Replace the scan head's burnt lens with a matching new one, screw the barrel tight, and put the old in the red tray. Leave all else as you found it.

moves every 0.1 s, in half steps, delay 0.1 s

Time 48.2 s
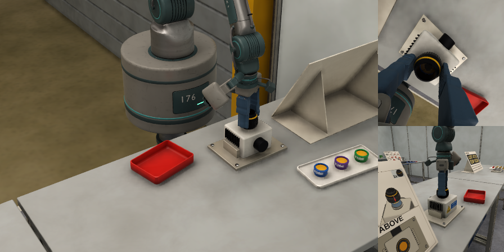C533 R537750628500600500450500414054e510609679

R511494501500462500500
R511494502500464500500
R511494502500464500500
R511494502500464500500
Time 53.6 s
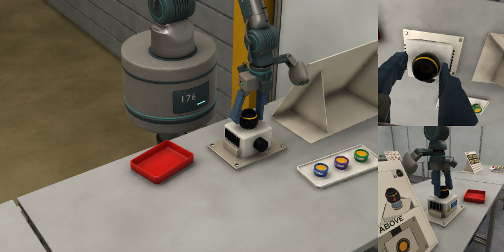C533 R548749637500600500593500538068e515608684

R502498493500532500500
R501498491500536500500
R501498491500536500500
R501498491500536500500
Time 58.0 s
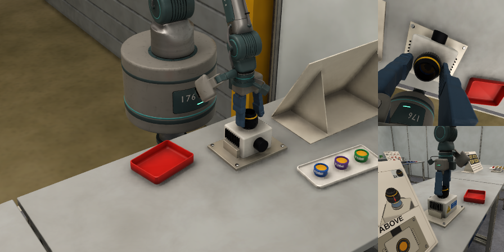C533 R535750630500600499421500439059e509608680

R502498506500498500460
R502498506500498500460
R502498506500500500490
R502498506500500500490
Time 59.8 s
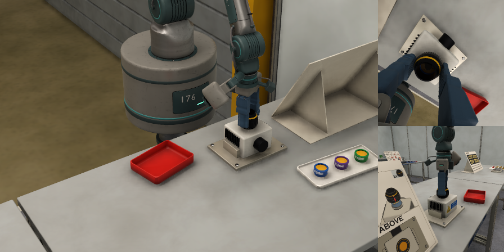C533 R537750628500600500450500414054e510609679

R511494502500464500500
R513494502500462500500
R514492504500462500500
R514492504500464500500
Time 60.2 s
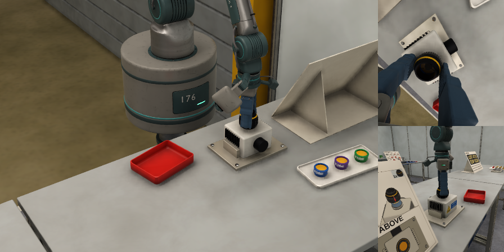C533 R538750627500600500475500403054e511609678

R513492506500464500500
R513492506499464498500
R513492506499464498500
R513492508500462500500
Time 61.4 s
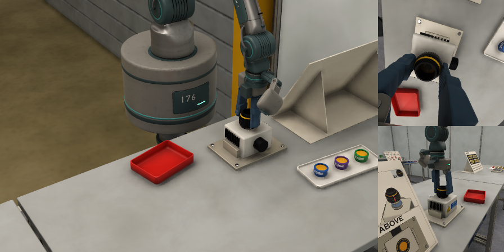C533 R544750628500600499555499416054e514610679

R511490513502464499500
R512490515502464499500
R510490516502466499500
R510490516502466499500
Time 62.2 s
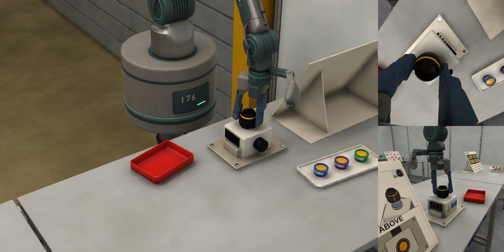C533 R546750630501600499591499458054e515609681

R506488517503466501500
R506488517503466501500
R506488517503464501500
R504488518503464501500
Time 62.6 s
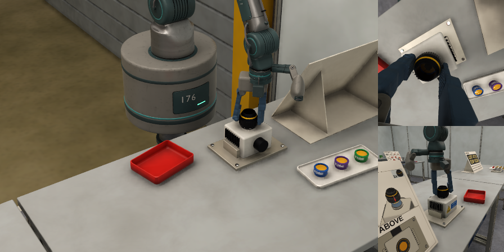C533 R547750632501600499599499484054e515609682

R504486518501464502500
R504486518501466502500
R502486518501466502500
R502486518501464504500
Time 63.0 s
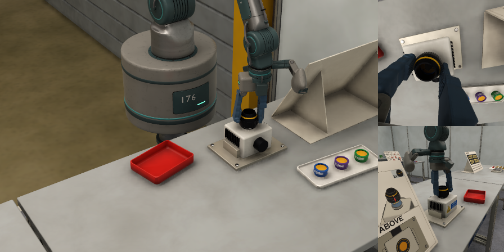C533 R547750634501600499599499511054e515608683

R502486518501466504500
R501486516501472504500
R501486515501480504500
R502486512501490502500
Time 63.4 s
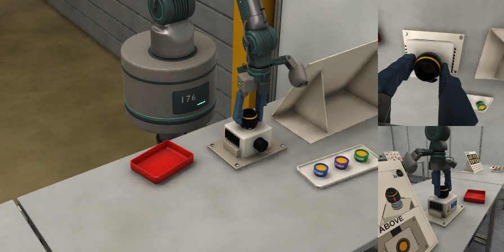C533 R547749636501600500593499538054e515608684

hold
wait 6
R503490509
R503494509499500504514
hold
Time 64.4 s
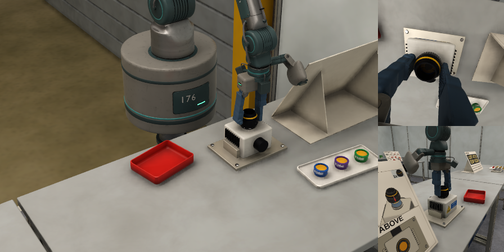C533 R547749636502600500592499540054e514608684

hold
hold
R500498500500502500500
R501500497500508500500
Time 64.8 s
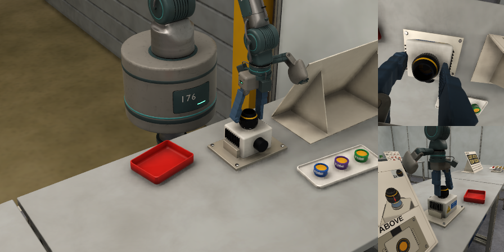C533 R547749638500600500592500540069e515608684

R502498499500516500500
R504496499500526500500
R502496495500532500500
R503498490500534500500
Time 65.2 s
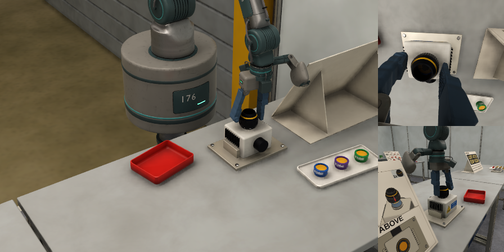C533 R548749637500600500596500529069e515608684

R503498490500536500500
R501498491500536500500
R497498492500536500500
R497498492498536501500
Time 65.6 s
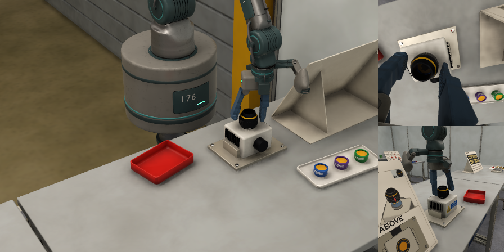C533 R549749635500600500600500502069e516609682

R499498492498536501500
R499498492500534500500
R497498491500534500500
R495498491500536500500
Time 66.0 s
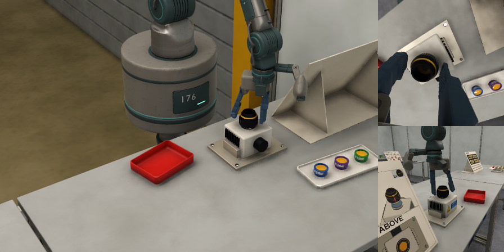C533 R549749632500600500597500475069e516610681

R494496494500536500500
R494496494497536499500
R493498492497536499500
R493498492500534500500
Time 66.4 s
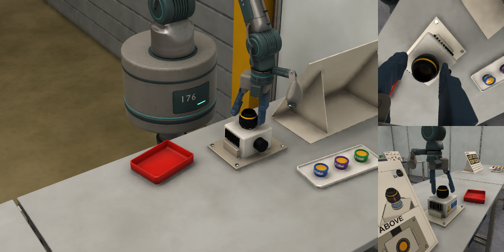C533 R548749630500600500586500449069e515610680

R494498494500534500500
R494498494500536500500
R492498494500536500500
R490498495500534500500
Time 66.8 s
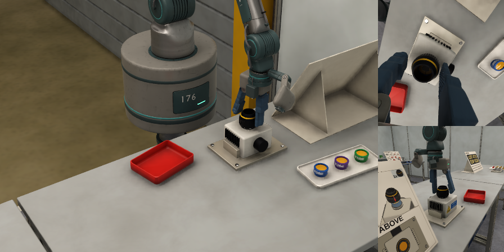C533 R547749629500600500569500427069e515610679

R490500495500534500500
R490498497498536501500
R490498497498536501500
R489496499500534500500
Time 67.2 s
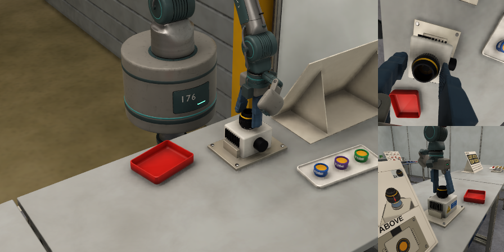C533 R545749627500600500547500411069e514610678

R489498499500534500500
R489498499500536500500
R489498499501536502500
R487496500501536502500
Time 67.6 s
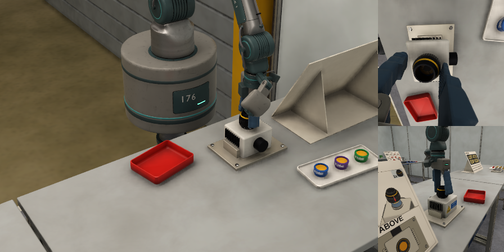C533 R543749627500600500521500402069e513610678

R487498500500536500500
R488498502500534500500
R490498501500534500500
R491496503500536500500
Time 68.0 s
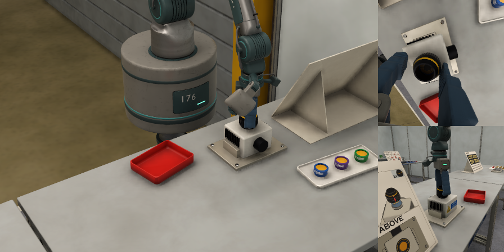C533 R540749626500600500493500400069e512610678

R489498504500536500500
R487498506498534501500
R489498506498534501500
R491496505500536500500
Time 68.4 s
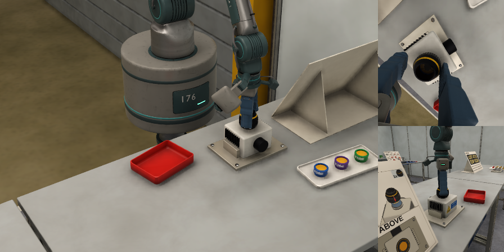C533 R538749627500600500467500406069e510609678

R489498506500536500500
R490498508500536500500
R491498510500534500500
R492498509500534500500
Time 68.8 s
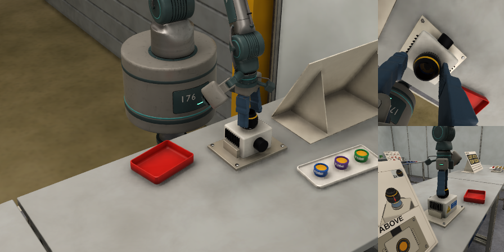C533 R536749628500600500442500419069e509608679

R494498508500534500496
R497498510500528500500
R499498509500520500491
R501498508500510500500
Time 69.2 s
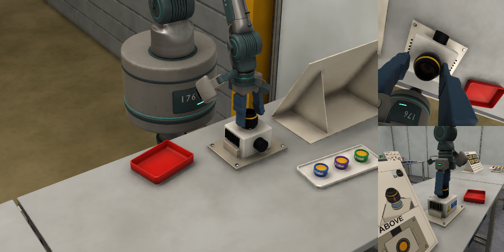C533 R535749629500600500424500435065e509608680

R503498508
hold
hold
R502498506500500500460
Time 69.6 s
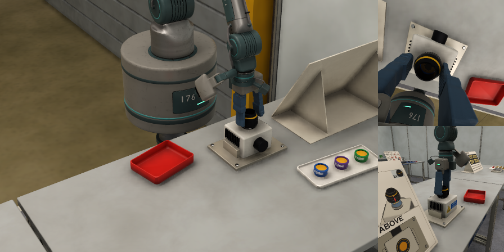C533 R535749630500600499421500439059e509608680

R502498506502500499460
R502498506502498499490
R502498506500498500490
R502498506500498500490
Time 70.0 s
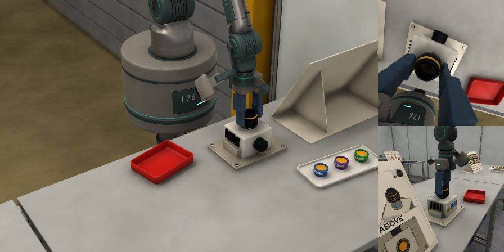C533 R535749630500600500420500439054e509608680

hold
hold
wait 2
R504496505500492500500
R505494502500482500500
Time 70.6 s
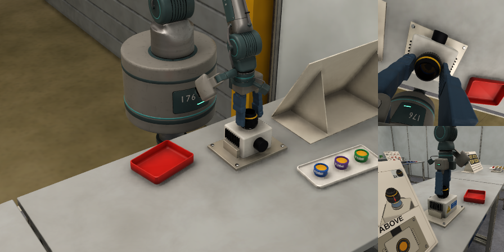C533 R535749630500600499421500439054e509608680

R507494502500472500500
R508494499500466500500
R509494501500462500500
R511494501500462500500
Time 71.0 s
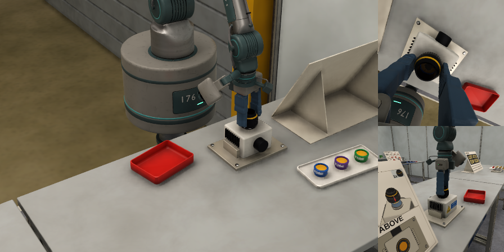C533 R536749629500600500435500424054e509608680

R511494501500462500500
R511494502500462500500
R511494502500462500500
R512492504500464500500
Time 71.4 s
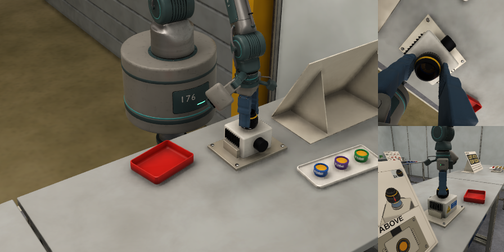C533 R537749627500600500462500407054e510609679

R512492504500464500500
R512492504500462500500
R513492506500462500500
R513492506500464500500
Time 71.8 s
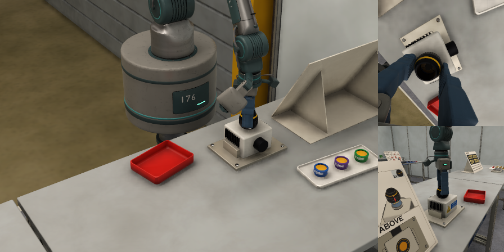C533 R539749627500600500486500401054e511609679

R513492508500464500500
R513492508500464500500
R513490508500464500500
R514490510500464500500
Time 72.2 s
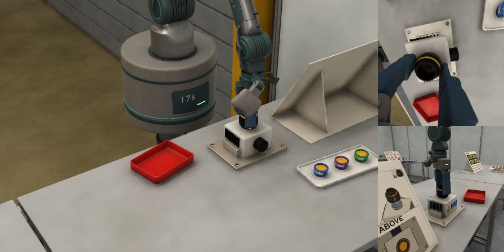C533 R541749627500600500513500401054e512609679

R514490510500464500500
R514490510500464500500
R515490512500464500500
R515490512502464499500
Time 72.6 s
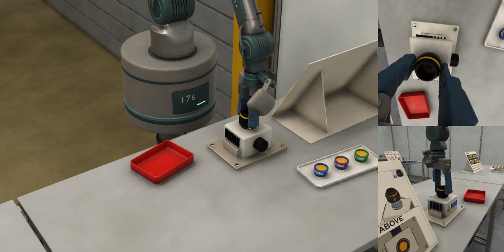C533 R543749627500600499540499408054e513610679

R513490513502464499500
R513490513502466499500
R513488514502466499500
R513488514502464499500
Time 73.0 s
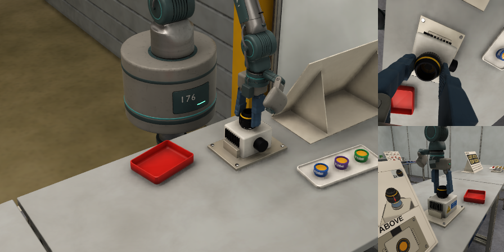C533 R545749628500600499566499425054e514610680

R512488515502464499500
R512488515502466499500
R510488516502466499500
R510488518502466499500
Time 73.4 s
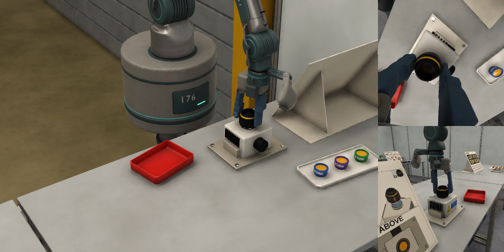C533 R546749630500600499582499443054e514609680

R510488518502466499500
R508488518502466499500
R508488518502466499500
R508486518503466501500
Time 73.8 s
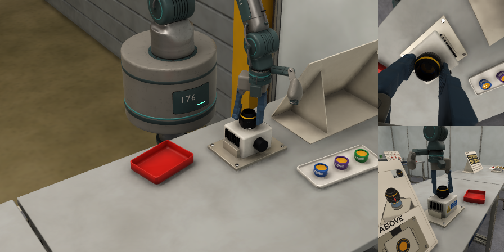C533 R547749631500600499596499471054e515609681

R507486519503466501500
R507486519503466501500
R507486519503464501500
R505486520503464501500
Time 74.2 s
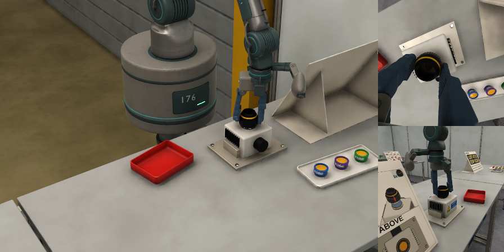C533 R547749633500600499600500498054e515608682

R505484520503466501500
R505484520501466502500
R503484520501466502500
R502484518501466502500
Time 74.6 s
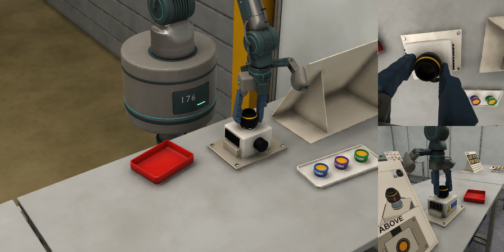C533 R547749635501600499597499525054e515608684

R502484518503472501500
R503484516503482501500
R503484514501492502500
hold
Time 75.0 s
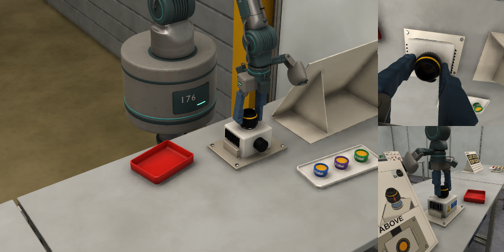C533 R547749636501600500592499540054e514607684

R504484511501500502500
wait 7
R504488511
R504492511501502502515
R504492511501502502514
hold
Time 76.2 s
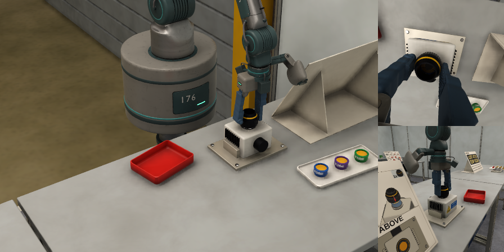C533 R547749637501600500592499540055e514607684

hold
hold
R501500497501506502500
R504498499500516500500
